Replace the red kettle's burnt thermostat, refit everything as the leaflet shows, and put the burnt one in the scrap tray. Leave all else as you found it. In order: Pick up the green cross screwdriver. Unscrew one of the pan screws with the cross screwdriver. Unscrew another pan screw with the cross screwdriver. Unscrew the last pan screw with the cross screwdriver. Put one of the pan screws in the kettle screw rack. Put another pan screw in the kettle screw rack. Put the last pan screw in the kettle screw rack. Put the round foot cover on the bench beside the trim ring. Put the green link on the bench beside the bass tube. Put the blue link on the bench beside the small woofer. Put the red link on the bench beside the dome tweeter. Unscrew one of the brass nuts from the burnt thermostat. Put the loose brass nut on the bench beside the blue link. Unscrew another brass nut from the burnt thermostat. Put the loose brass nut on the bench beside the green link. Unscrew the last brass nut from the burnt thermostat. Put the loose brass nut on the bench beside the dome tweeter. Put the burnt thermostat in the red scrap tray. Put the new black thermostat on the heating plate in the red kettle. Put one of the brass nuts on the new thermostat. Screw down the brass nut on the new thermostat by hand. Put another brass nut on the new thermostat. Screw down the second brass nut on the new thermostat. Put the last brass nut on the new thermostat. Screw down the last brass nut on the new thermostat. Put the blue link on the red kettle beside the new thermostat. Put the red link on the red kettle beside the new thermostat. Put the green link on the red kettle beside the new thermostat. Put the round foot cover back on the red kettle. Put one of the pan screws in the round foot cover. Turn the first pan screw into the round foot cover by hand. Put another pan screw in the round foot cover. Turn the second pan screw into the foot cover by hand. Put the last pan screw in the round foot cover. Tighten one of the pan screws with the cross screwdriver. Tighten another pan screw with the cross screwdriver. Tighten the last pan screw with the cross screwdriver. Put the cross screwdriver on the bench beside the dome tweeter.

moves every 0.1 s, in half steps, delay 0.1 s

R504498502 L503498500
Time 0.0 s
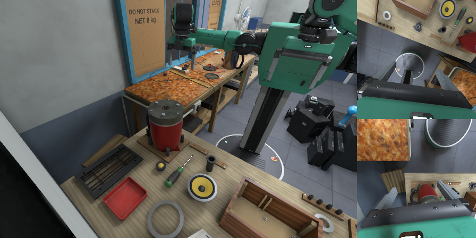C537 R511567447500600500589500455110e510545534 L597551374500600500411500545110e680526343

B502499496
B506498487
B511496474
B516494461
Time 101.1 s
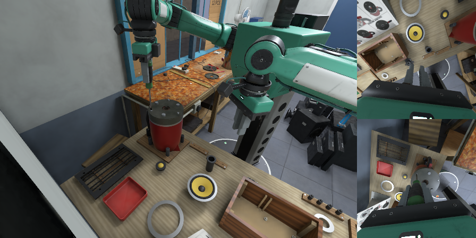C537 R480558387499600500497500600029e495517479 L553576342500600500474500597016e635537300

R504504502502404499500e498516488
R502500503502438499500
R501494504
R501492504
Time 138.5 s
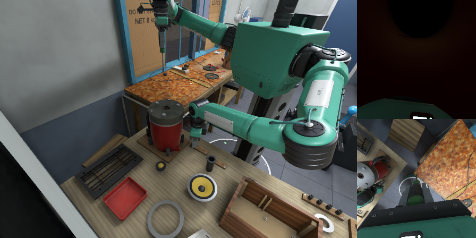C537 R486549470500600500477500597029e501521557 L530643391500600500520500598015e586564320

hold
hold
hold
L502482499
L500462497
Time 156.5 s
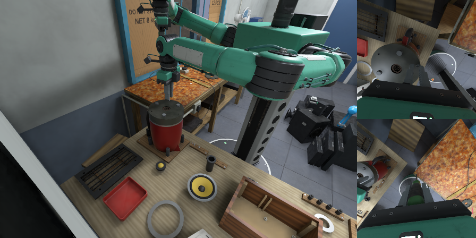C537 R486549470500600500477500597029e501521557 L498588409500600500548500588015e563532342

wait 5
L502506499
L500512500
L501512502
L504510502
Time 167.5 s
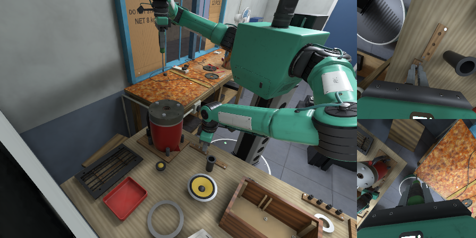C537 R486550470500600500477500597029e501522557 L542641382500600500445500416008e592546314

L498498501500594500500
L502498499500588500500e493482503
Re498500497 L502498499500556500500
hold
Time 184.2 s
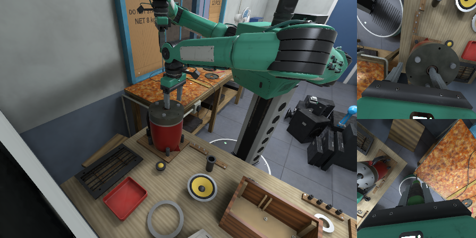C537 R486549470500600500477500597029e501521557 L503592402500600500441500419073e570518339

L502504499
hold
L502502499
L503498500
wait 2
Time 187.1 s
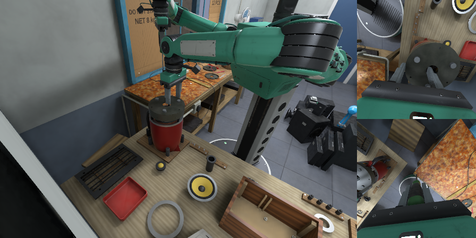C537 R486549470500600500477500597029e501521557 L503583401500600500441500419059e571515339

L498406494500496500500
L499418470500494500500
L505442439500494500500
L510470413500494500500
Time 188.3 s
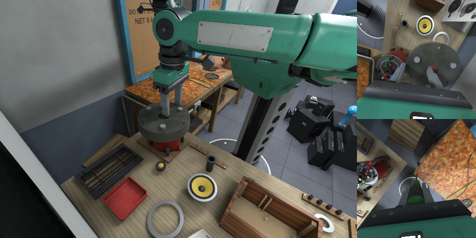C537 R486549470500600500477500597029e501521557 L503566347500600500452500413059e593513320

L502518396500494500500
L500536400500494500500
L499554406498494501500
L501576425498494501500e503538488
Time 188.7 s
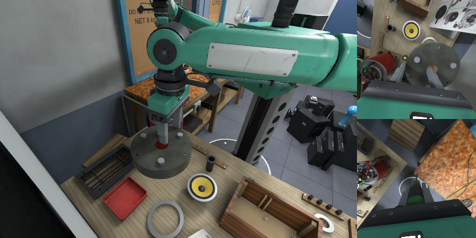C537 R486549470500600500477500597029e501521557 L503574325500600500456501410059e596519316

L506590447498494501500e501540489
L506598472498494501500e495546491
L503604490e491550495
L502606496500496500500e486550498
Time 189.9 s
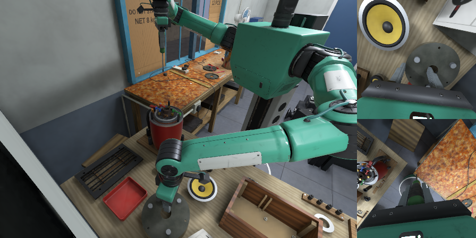C537 R486549470500600500477500597029e501521557 L504634317500600500468500405059e593547314

L501524502
L500512500498498501500
L501502502498498501500
hold
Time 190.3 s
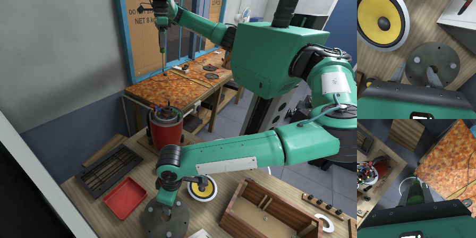C537 R486549470500600500477500597029e501521557 L504638317500600500470500405059e592549314

L503498500
hold
hold
hold
L501498502
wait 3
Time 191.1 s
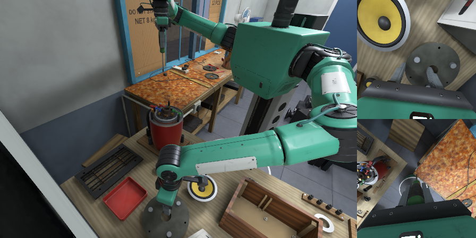C537 R486549470500600500477500597029e501521557 L504638317500600500470500405059e592549315

L501498502
L501500502
L501502502
L501504502
L501504502
L501504502
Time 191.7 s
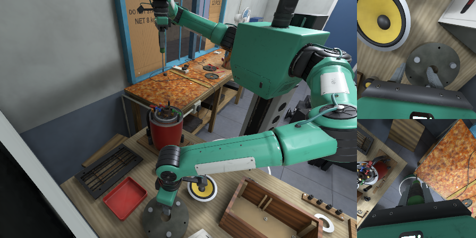C537 R486549470500600500477500597029e501521557 L504639317500600500470500405059e591550315

L501502502
L503498500
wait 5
L503498500500500500514
L503498500500500500511
hold
hold
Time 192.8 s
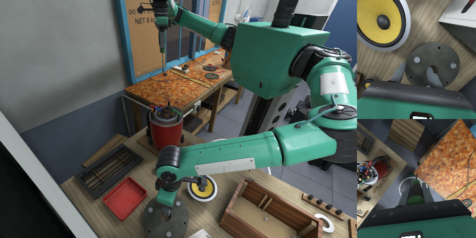C537 R486549470500600500477500597029e501521557 L504639317500600500470500405059e591550315

hold
hold
hold
hold
L501482502
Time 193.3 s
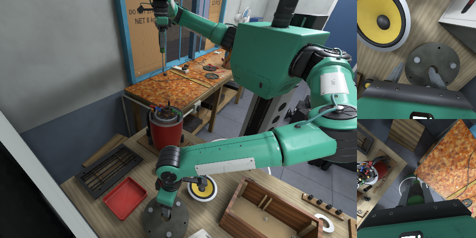C537 R486549470500600500477500597029e501521557 L504639317500600500470500405070e591550315

L501464502
L504444502
L506426508500500500490
L506412526500504500500
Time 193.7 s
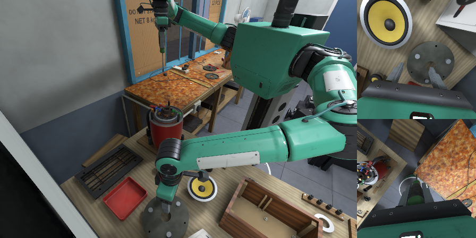C537 R486549470500600500477500597029e501521557 L504628318500600500470500405070e593544313

L503408546500508500479
L504412566500510500500
L509418575500510500468
L507424573502510499500e489458512
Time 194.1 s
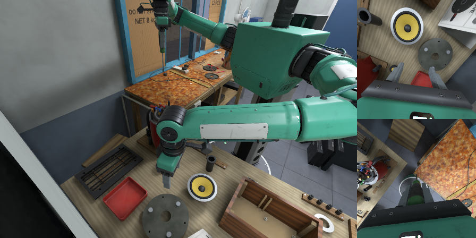C537 R486549470500600500477500597029e501521557 L505609331499600499464499407049e595535313

L505424573502510499478
L503426574500510500500
L504430576500510500489
L507440582502510499500
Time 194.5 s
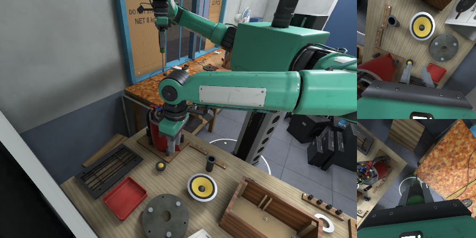C537 R486549470500600500477500597029e501521557 L506594347500600499457499410016e593525316

L508450591502508499493
L511468597500508500500
L510480602500510500500e464480532
L508490606502510499500e458484537
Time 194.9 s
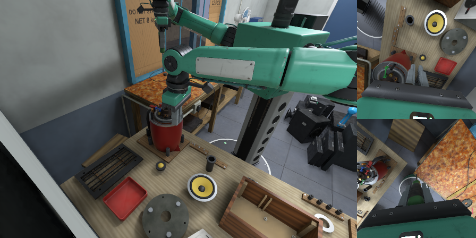C537 R486549470500600501477500597029e501521557 L507586369500600499450499413009e587520322

L506498600502510499500
L505506586500510500500
L504512566501510502500
L503518539501510502500
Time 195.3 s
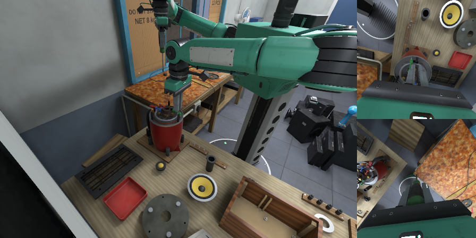C537 R485550470500600500477500597029e501521557 L508587388500600500444500417009e579519329

L503522513500510500500
L503516500
hold
hold
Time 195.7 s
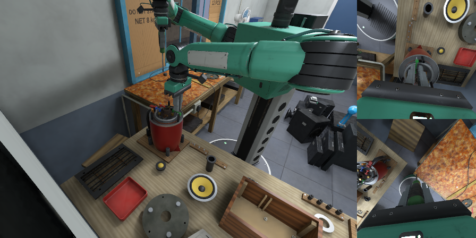C537 R486549470500600500477500597029e501521557 L508591389500600499440500420009e577521329

hold
hold
hold
L503498498
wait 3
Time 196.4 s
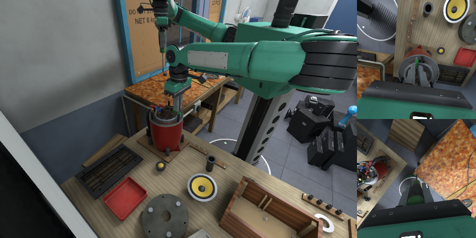C537 R486549470500600500477500597029e501521557 L508590389500600499440500420009e577521329

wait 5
L503508500
L502518503
L502518503
L503514500
hold
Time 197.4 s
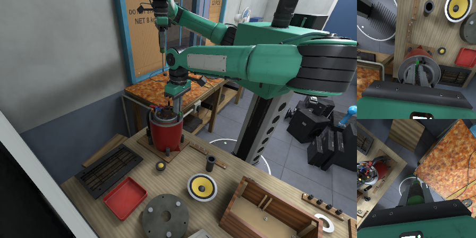C537 R486549470500600500477500597029e501521557 L507594390500600499440500420009e577523329

hold
L503498500501500502492
hold
hold
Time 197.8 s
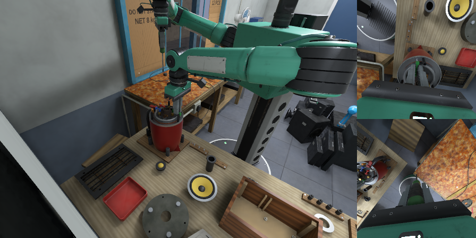C537 R486549470500600500477500597029e501521557 L508594390500600500440500420003e577523329

hold
L502498499
L502496499
L503492500500500500500
L504488499
L504484499
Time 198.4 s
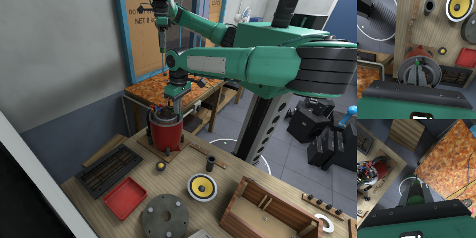C537 R485550470500600500477500597029e501521557 L508594390500600500440500420003e577522329

L504482499
L503482500
L502480499
L502480499
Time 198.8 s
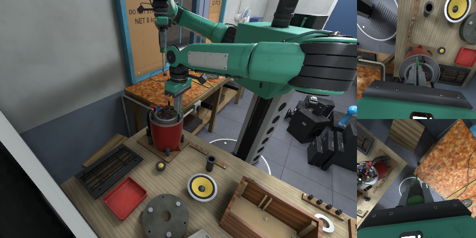C537 R486549470500600500477500597029e501521557 L508590390500600500440500420003e577521329

L503486498
L503494498
hold
hold
hold
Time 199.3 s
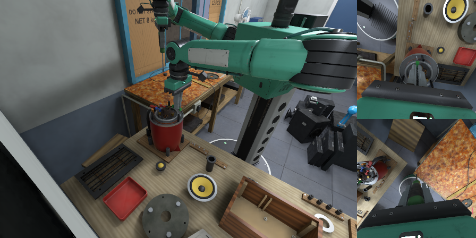C537 R486549470500600500477500597029e501521557 L508588390500600500440500420003e578520329

hold
L514488489500496500500
L528480475500494500500e526486482
L547482453500492500500e548486464
L563494437500490500500
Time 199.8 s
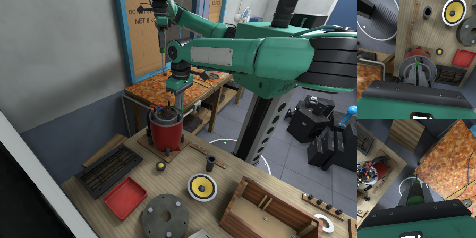C537 R485550470500600500477500597029e501521557 L511586386500600500443500418003e584518325

L571506425502490499500
L571520423502492499500
L555548438500492500500
L540576458499492498500e533534474
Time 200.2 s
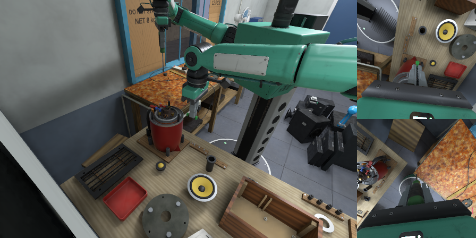C537 R486549470500600500477500597029e501521557 L526589370500600501449500414003e600522313

L524592476499492498500e513536484
L516596485500490500500
L514602486500490500500
L516604485498492501500
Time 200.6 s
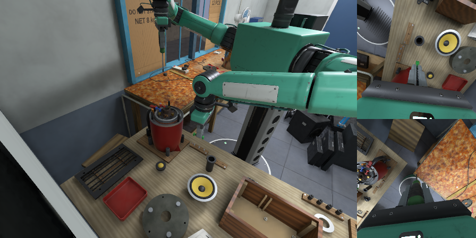C537 R486550470500600500477500597029e501522557 L530610365501600500455501411003e602531310

L513600487500492503500
L508596491501490502500e490550500
L503584495500490500500e484542505
L502570499498492501500e481534508
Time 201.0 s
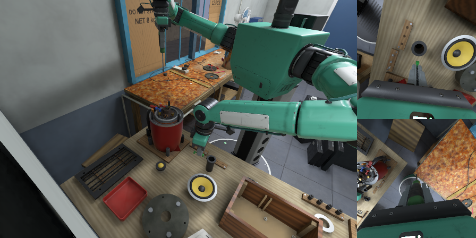C537 R486549470500600500477500597029e501522557 L532632362501600501461501408003e600542310

L503550500498492501500
L505536503500492500500
L507528502500492500500
L503518500501492502500
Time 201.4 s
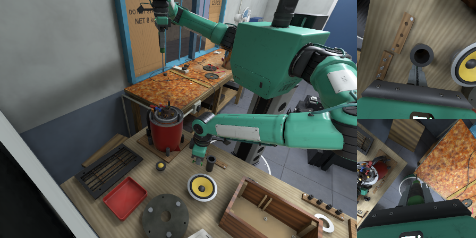C537 R486549470500600500477500597029e501521557 L533643362501600500467500406003e598547311

L503508500501494502500
hold
hold
hold
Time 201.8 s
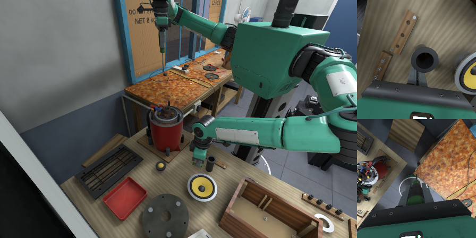C537 R486549470500600500477500597029e501521557 L533645362500600500470500405003e598547311

L502500499500500500514
L502500499500500500508
hold
L501498502
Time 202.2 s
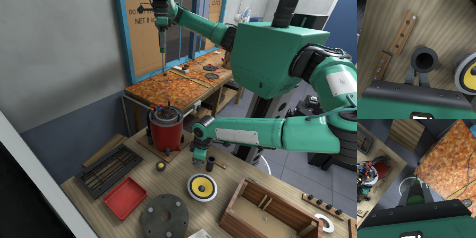C537 R486549470500600500477500597029e501521557 L533645362500600500470500405011e598548311

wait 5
L501498502
hold
hold
hold
L502484499
L500466497
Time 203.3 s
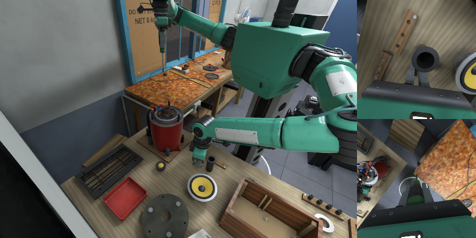C537 R486549470500600500477500597029e501521557 L533645363500600500470500405011e598547311

L500442497
L502422499
L499404506500504500500e507450499
L496392508500508500505
